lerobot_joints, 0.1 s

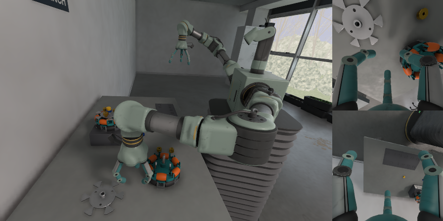R joints 142 53 -117 80 -119 142 59, 450 -410 365, 0 0 -100, 0 100 0, 142, tips 0 -82 147, 71 41 147, -71 41 147. L joints 103 71 -106 86 -111 102 -96, 469 484 87, 1 -11 -99, 19 -98 11, 62, tips 0 39 147, 34 -20 147, -33 -20 146. Torso joints 339. Base. Camera 314 865 513, 15 -90 -41, -98 -20 7
{"right_j1.pos": 141.6, "right_j2.pos": 52.9, "right_j3.pos": -117.5, "right_j4.pos": 80.0, "right_j5.pos": -119.5, "right_j6.pos": 142.3, "right_j7.pos": 58.7, "right_grip.pos": 100, "right_thumb_x.pos": 0.0, "right_thumb_y.pos": -81.8, "right_thumb_z.pos": 146.7, "right_index_x.pos": 70.7, "right_index_y.pos": 40.8, "right_index_z.pos": 146.7, "right_middle_x.pos": -70.7, "right_middle_y.pos": 40.8, "right_middle_z.pos": 146.7, "left_j1.pos": 102.7, "left_j2.pos": 70.7, "left_j3.pos": -105.6, "left_j4.pos": 86.2, "left_j5.pos": -111.3, "left_j6.pos": 101.7, "left_j7.pos": -96.4, "left_grip.pos": 44, "left_thumb_x.pos": 0.0, "left_thumb_y.pos": 39.3, "left_thumb_z.pos": 146.6, "left_index_x.pos": 33.5, "left_index_y.pos": -19.7, "left_index_z.pos": 146.9, "left_middle_x.pos": -33.4, "left_middle_y.pos": -19.5, "left_middle_z.pos": 146.1, "t1.pos": 339.0, "forward.pos": 0.0, "left.pos": 0.0, "turn_left.pos": 0.0}

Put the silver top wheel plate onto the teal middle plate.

{"right_j1.pos": 141.8, "right_j2.pos": 53.0, "right_j3.pos": -117.5, "right_j4.pos": 80.2, "right_j5.pos": -119.5, "right_j6.pos": 142.4, "right_j7.pos": 58.8, "right_grip.pos": 100, "right_thumb_x.pos": 0.0, "right_thumb_y.pos": -81.8, "right_thumb_z.pos": 146.7, "right_index_x.pos": 70.7, "right_index_y.pos": 40.8, "right_index_z.pos": 146.8, "right_middle_x.pos": -70.7, "right_middle_y.pos": 40.8, "right_middle_z.pos": 146.8, "left_j1.pos": 97.8, "left_j2.pos": 58.9, "left_j3.pos": -106.1, "left_j4.pos": 65.1, "left_j5.pos": -110.8, "left_j6.pos": 99.2, "left_j7.pos": -100.3, "left_grip.pos": 44, "left_thumb_x.pos": 0.0, "left_thumb_y.pos": 39.5, "left_thumb_z.pos": 146.5, "left_index_x.pos": 33.4, "left_index_y.pos": -19.8, "left_index_z.pos": 147.0, "left_middle_x.pos": -33.6, "left_middle_y.pos": -19.7, "left_middle_z.pos": 146.2, "t1.pos": 339.0, "forward.pos": 0.0, "left.pos": 0.2, "turn_left.pos": 0.0}
